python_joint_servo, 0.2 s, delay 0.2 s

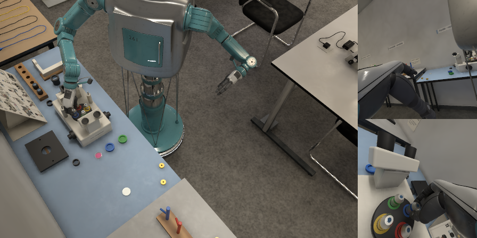R joints 3 45 -26 115 16 -63 42, 407 -280 130, 0 1 -100, 100 -1 0, 9, tips 12 30 124, 17 64 125, 6 45 70. L joints -46 4 59 82 124 -94 -88, 45 399 150, 46 -58 -67, -83 -1 -55, 96, tips 15 12 123, 21 -106 124, 4 -106 125. Torso joints 422. Base. Camera 1150 403 1471, -54 -10 -84, -27 96 6
right.servo_j([0.060, 0.779, -0.455, 2.014, 0.279, -1.094, 0.734])
right.gripper.move(0.009)
right.move_thumb(0.012, 0.030, 0.124)
right.move_index(0.017, 0.064, 0.125)
right.move_middle(0.006, 0.045, 0.070)
left.servo_j([-0.809, 0.070, 1.030, 1.430, 2.156, -1.636, -1.531])
left.gripper.move(0.096)
left.move_thumb(0.015, 0.012, 0.123)
left.move_index(0.021, -0.106, 0.124)
left.move_middle(0.004, -0.106, 0.125)
torso.move(0.422)
base.move(0.000, 0.000, 0.000)

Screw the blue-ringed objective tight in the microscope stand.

right.servo_j([0.060, 0.779, -0.455, 2.014, 0.279, -1.095, 0.734])
right.gripper.move(0.015)
right.move_thumb(0.017, 0.025, 0.123)
right.move_index(0.015, 0.068, 0.125)
right.move_middle(0.006, 0.045, 0.069)
